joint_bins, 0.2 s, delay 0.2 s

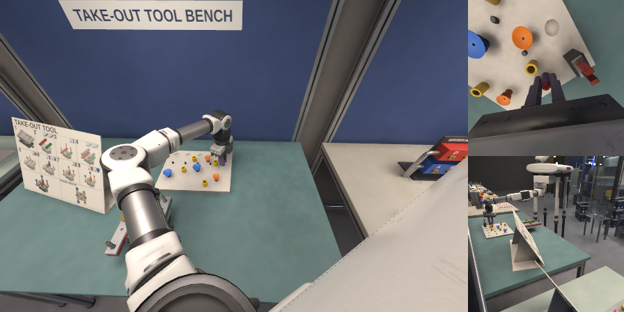R joints -12 93 101 81 85 80 79, 763 -274 38, 0 0 -100, 54 -84 -1, 17. Torso joints 683. Base. Camera 241 -40 628, 62 -35 -70, -49 -87 0

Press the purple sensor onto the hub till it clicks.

127 131 126 129 126 130 128 1 128 128 128 128
